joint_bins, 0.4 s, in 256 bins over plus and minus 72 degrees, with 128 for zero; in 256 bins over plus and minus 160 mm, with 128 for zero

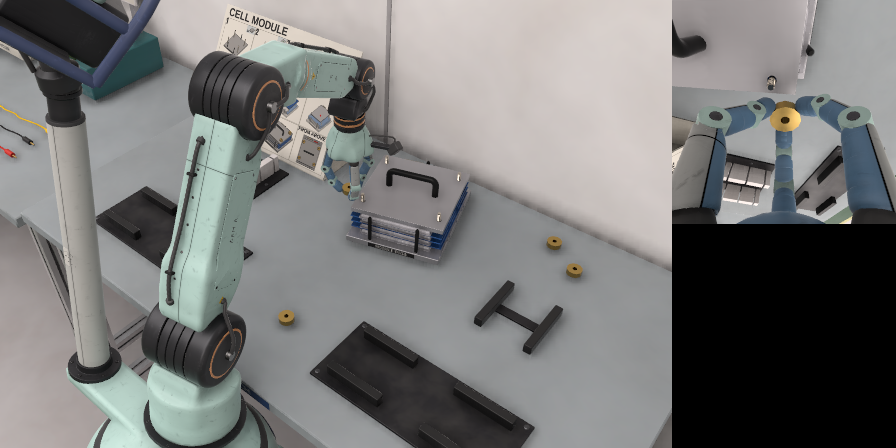R joints -12 9 99 -2 61 -159, 438 89 118, 0 0 -100, -99 15 0, 24, tips 0 -18 146, 18 11 146, -18 10 146. Torso joints 169. Base. Camera -400 -621 991, 56 50 -66, 65 -76 -2

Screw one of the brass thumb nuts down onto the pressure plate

128 132 122 128 130 120 15 128 128 128 128 128 128 128 128 128 128 128 128 128
